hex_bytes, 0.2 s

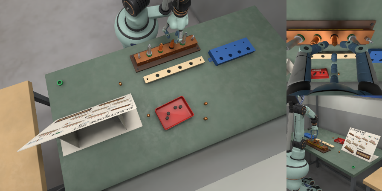R 147 627 526, 1 100 0, 99 0 -16, 36, tips 0 -26 147, 22 13 147, -23 13 147. Base. Camera 760, -2 95 30, 100 2 0

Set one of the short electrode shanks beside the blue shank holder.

80080283C8027FA7F5BFD800800800800800800800800800800800800
